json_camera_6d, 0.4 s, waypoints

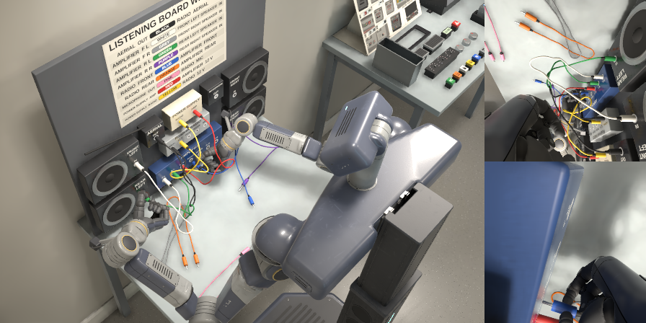R -161 18 1852, -90 42 -10, 16 55 82, 1, tips 15 35 106, 18 56 108, 7 45 62, -10 43 56, -22 42 50. L -253 92 1498, 4 -86 51, -37 -49 -79, 12, tips 18 -28 106, 18 -67 108, 7 -44 74, -10 -40 66, -21 -39 59. Base. Camera 1571, 2 -62 -79
{"right": {"position": [-0.161, 0.018, 1.852], "rotation": [-0.400, -0.722, 0.565, 0.163, 0.551, 0.819], "gripper": 0.001, "thumb": [0.015, 0.035, 0.106], "index": [0.018, 0.056, 0.108], "middle": [0.007, 0.045, 0.062], "ring": [-0.010, 0.043, 0.056], "little": [-0.022, 0.042, 0.050]}, "left": {"position": [-0.253, 0.092, 1.498], "rotation": [-0.927, 0.159, 0.341, -0.374, -0.490, -0.788], "gripper": 0.012, "thumb": [0.018, -0.028, 0.106], "index": [0.018, -0.067, 0.108], "middle": [0.007, -0.044, 0.074], "ring": [-0.010, -0.040, 0.066], "little": [-0.021, -0.039, 0.059]}, "base": [0.000, 0.000, 0.000]}

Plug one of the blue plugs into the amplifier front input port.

{"right": {"position": [-0.173, 0.005, 1.857], "rotation": [-0.393, -0.726, 0.564, 0.158, 0.551, 0.820], "gripper": 0.000, "thumb": [0.019, 0.052, 0.097], "index": [0.022, 0.039, 0.097], "middle": [0.007, 0.045, 0.062], "ring": [-0.010, 0.042, 0.056], "little": [-0.021, 0.041, 0.051]}, "left": {"position": [-0.254, 0.092, 1.499], "rotation": [-0.926, 0.160, 0.342, -0.375, -0.491, -0.786], "gripper": 0.012, "thumb": [0.018, -0.028, 0.106], "index": [0.018, -0.067, 0.107], "middle": [0.007, -0.044, 0.074], "ring": [-0.010, -0.040, 0.066], "little": [-0.021, -0.039, 0.059]}, "base": [0.000, 0.000, 0.000]}
